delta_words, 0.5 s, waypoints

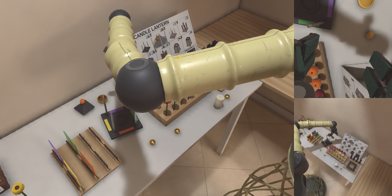R -103 669 818, 1 100 -1, -32 1 95, 85. Base. Camera 878, 0 73 69, 100 0 0

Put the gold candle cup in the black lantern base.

R left 130 down 119 near 3 tipaway 1 ccw 17 B500500500
